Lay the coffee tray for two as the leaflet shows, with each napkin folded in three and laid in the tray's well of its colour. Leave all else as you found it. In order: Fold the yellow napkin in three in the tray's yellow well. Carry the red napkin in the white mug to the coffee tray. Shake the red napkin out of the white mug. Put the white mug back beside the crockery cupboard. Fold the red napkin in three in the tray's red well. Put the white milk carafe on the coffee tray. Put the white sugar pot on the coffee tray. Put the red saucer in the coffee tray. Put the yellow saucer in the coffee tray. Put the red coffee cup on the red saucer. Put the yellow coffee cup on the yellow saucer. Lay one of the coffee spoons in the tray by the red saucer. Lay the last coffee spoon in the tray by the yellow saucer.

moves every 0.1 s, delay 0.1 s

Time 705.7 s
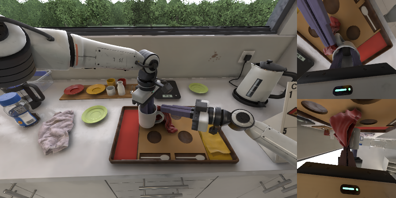C539 R514586340410518540459494409002e621579255 L499604340500600501447501415032e443514294 E497539

R527500513
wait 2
R527501514 L476502502
R526501515 L476502501
R526501516 L477502500
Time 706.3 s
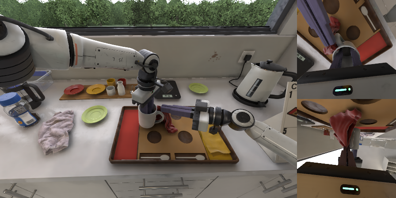C539 R514586340410517539459494409002e621579255 L499603340500600501447501415031e443513294 E497539

R527501517 L478502499
R527501518 L479502498
L479502498
R526500517
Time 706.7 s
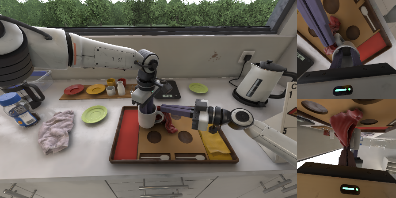C539 R514587340409517539460494409003e621580255 L499603339500600501448501415032e443513293 E497539

hold
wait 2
R527500518 L479503498
L479503497
R526500519 L479503496
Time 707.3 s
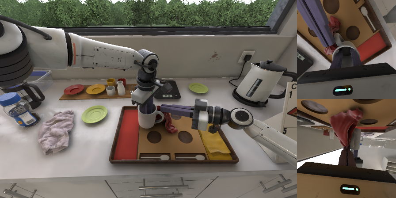C539 R514587341409518538460493409003e620580256 L499603339500600501448501414035e442513293 E497539

R526499520 L480503496
R527499521 L480503495
R527499521
L480504495
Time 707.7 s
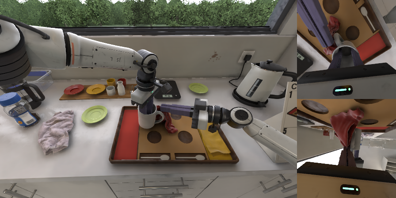C539 R514587341409518538461493408003e620580256 L499603339500600501449501414037e442513293 E497539

hold
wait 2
R527499521 L480504494
R527499522
L481503494
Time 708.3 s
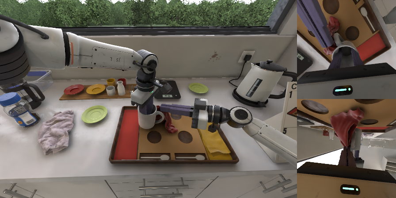C539 R513587341409518537461493408003e620580256 L498603338501600501449501414037e442513293 E497539

R528499523 L481503493
hold
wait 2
R527499524 L481504493
R526499524 L482504492
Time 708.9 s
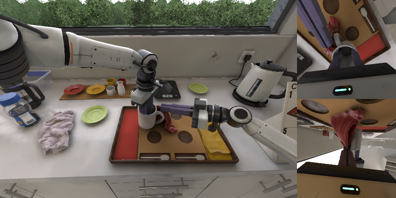C539 R514587341409518537462493408003e620580257 L498603338500600501450501414037e442512293 E497539

R526499525
R526498525 L483504492
R526499526 L484504491
R525499526 L485504490
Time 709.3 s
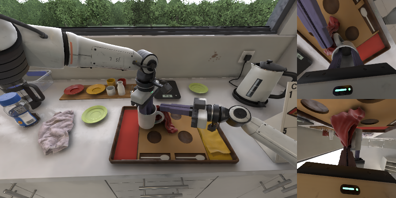C539 R513587342409518536462493408003e619580257 L498603338500600501450501413037e442512293 E497539

hold
hold
hold
R526498526 L485504490
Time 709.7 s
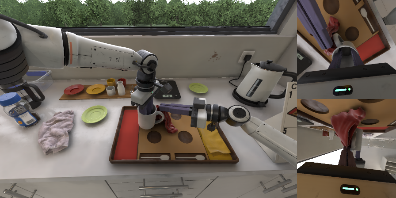C539 R513587342409519536462493408003e619580258 L498603338501600501450501413037e441512293 E497539

R525498527 L485504489
R525498527 L486504488
R525498528 L486504487
hold
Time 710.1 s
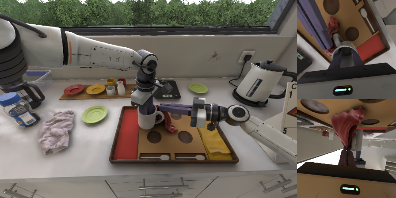C539 R513587342408519536462492408003e619580258 L499603337501600501451501413037e441512293 E497539

L486505488
hold
hold
R525497528 L486505488
hold
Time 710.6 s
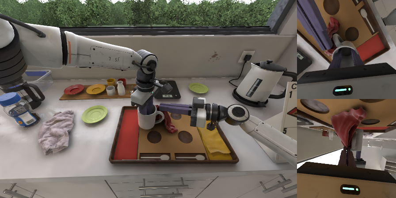C539 R512587342408519536463492408003e618580259 L499603337501600501451501413037e441512293 E497539

R525497528 L487505487
R525497528
hold
hold
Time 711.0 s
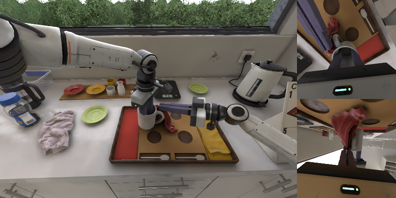C539 R512587343408519535463492408003e618580259 L499603337501600501451501413037e441512293 E497539

hold
R525497528
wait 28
R525498528 L487504488
R525499527 L487503488
R525500527 L487502488
R525501527 L487501488
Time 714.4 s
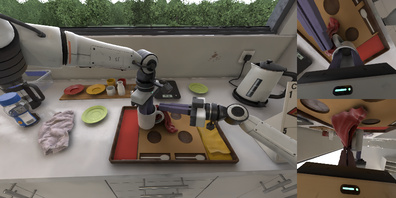C539 R512587343408519536463493408003e618581259 L499603337501600501451501413037e441512293 E497539

R525502526 L488501489
R525503526 L488501489
R525503526 L488501489
hold
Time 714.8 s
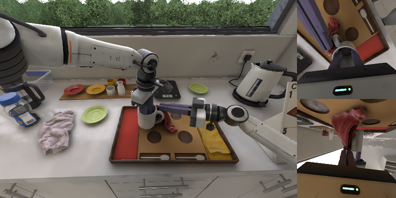C539 R512587343408518536462493408003e618581258 L499603337500600501451501413037e442512293 E497539

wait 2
R525503526 L487500490
R525504525 L487499490
R525505525 L488498490
R525506525 L488498491500505500500
